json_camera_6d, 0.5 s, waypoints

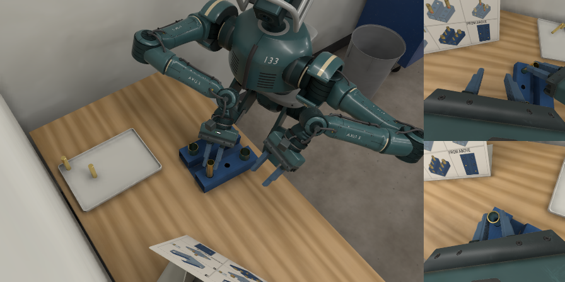R -4 71 1167, -25 94 23, -95 -29 13, 23. L 139 96 1072, -60 70 38, -53 -71 47, 46. Base. Camera 1099, 4 -57 -82
{"right": {"position": [-0.004, 0.071, 1.167], "rotation": [-0.190, 0.186, -0.964, -0.949, -0.285, 0.132], "gripper": 0.023}, "left": {"position": [0.139, 0.096, 1.072], "rotation": [-0.599, -0.085, -0.796, -0.527, -0.707, 0.472], "gripper": 0.046}, "base": [0.000, 0.000, 0.000]}

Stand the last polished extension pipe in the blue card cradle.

{"right": {"position": [-0.004, 0.075, 1.172], "rotation": [-0.190, 0.185, -0.964, -0.949, -0.285, 0.133], "gripper": 0.015}, "left": {"position": [0.139, 0.096, 1.072], "rotation": [-0.600, -0.085, -0.795, -0.526, -0.707, 0.473], "gripper": 0.046}, "base": [0.000, 0.000, 0.000]}
